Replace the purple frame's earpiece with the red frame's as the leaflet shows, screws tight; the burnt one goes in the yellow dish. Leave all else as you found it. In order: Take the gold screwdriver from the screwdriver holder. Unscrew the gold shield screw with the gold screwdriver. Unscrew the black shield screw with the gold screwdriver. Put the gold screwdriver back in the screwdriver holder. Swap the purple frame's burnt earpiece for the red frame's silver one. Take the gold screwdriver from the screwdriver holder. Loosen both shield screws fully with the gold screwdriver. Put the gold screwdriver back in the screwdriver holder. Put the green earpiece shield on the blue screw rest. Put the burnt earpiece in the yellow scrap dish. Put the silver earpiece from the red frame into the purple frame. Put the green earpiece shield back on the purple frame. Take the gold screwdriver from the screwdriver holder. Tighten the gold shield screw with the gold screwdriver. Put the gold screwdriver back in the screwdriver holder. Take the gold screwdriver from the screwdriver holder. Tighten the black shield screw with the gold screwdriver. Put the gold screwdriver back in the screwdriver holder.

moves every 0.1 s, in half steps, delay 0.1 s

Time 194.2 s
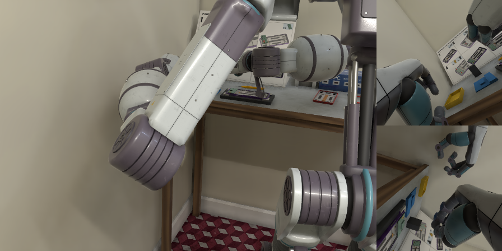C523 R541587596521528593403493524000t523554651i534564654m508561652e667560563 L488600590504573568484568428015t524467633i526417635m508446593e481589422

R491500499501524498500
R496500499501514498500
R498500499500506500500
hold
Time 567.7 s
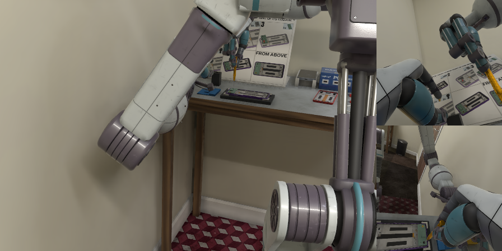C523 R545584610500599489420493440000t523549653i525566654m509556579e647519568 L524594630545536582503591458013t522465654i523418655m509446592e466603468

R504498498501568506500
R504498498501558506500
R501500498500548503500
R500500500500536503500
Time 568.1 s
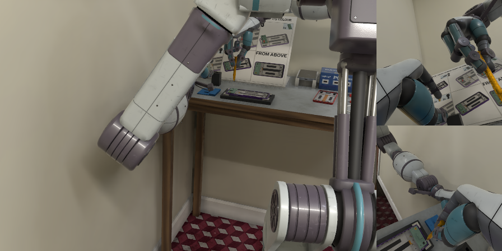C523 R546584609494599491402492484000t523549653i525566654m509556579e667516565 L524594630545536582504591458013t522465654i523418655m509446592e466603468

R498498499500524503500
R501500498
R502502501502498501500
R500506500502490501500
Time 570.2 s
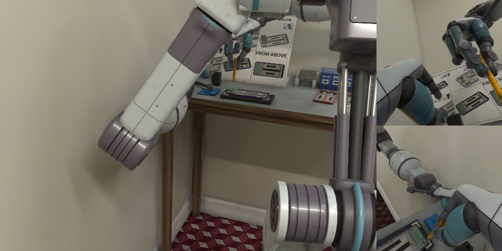C523 R545586609493599491402491484000t523549653i525566654m509556579e669517565 L524594630545536582504591458013t522465654i523418655m509446592e466604468

R500504500500496500500
R500506500500488500500
R498506499500482500500
R498506499500478500500
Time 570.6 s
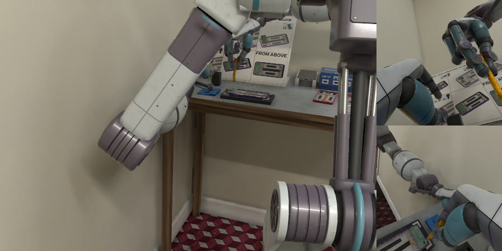C523 R545586609493599491403491478000t523549653i525566654m509556579e668518565 L524594630545536582504591458013t522465654i523418655m509446592e466604468

R499506502500472500500
R497506500500468500500
R497506500500468500500
R498506499500468497500
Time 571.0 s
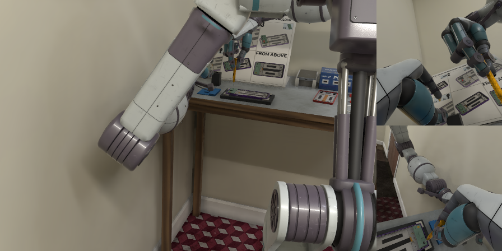C523 R545586609494599490410490458000t523549653i525566654m509556579e661521566 L524594630544536582504591458013t522465654i523418655m509446592e466604468

R500506500500468497500
R500506500500468497500
R500506500500468500500
R498506499500468500500
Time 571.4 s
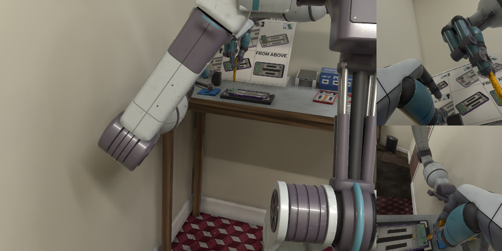C523 R545586609497599489422491438000t523549653i525566654m509556579e652521567 L524594630544536582504591458013t522465654i523418655m509446592e466604468

R498506499500468497500
R498506499500468497500
R497506500501468498500
R499506502501468498500
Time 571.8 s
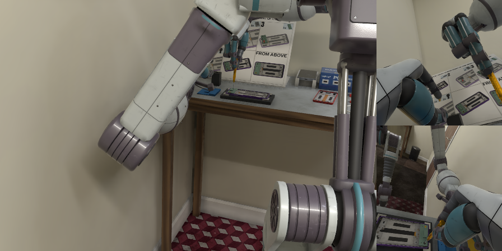C523 R545586609500599488438491422000t523549653i525566654m509556579e642521568 L524594630544536582504591458013t522465654i523418655m509446592e466604468

R500506500500468497500
R498506499498468499500
R498506499500468500500
R498506499501468498500
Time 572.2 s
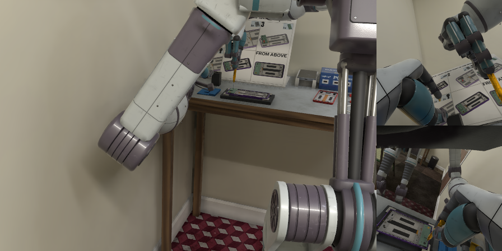C523 R545586609502599488458490410000t523549653i525566654m509556579e632521568 L524594630544536582504591458013t522465654i523418655m509446592e466604468

R498506499501468498500
R497506500501468498500t503516495
R499506502501468498500
R497506500500468497500
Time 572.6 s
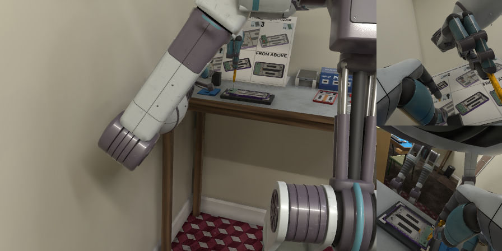C523 R545586609504599490481491402000t523549653i525566654m509556579e623519568 L524594630544536582504591458013t522465654i523418655m509446592e466604468

R500506500500468497500
R498506499501468498500
R500506500501468498500
R500506500501468498500
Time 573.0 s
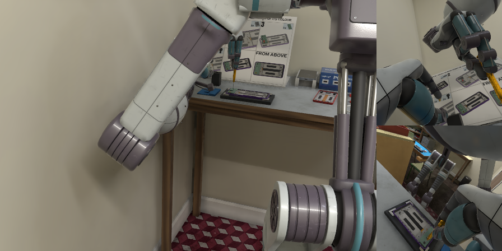C523 R545586609507599491504491400000t523549653i525566654m509556579e615518567 L524594630544536582504591458013t522465654i523418655m509446592e466604468

R498506499501468498500
R498508499500468500500e472486495
R500508500500468500500e473476496
R500506500501468498500
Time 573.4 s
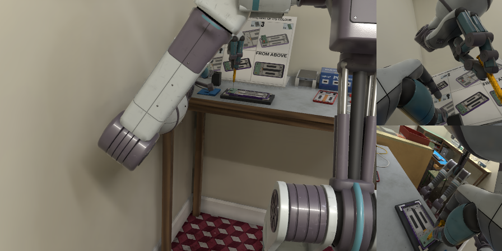C523 R545586608508599493527491404000t523549653i525566654m509556579e609516566 L524594630545536582504591458013t522465654i523418655m509446592e466604468

R500506500501468498500e478476497
R500506500500468500500
R500506500500468500500e485478497
R500506500500468500500
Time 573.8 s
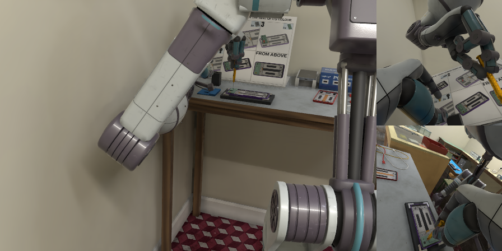C523 R545586608510599496549491413000t523549653i525566654m509556579e605510565 L524594630545536582504591458013t522465654i523418655m509446592e466604468

R501506498501468498500
R501506498501468498500
R500506500500468500500
R500506500500468500500
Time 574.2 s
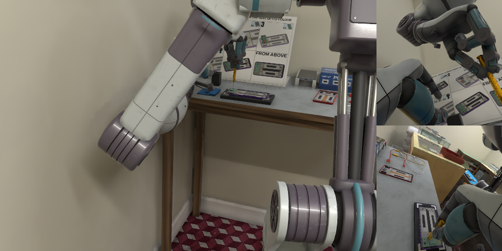C523 R545586608511599499568491427000t523549653i525566654m509556579e603507565 L524594630545536582504591458013t522465654i523418655m509446592e466604468

R500508497500468500500
R500508497500468500500e508498503
R500506500500468500500
R502506501500468500500e512504504
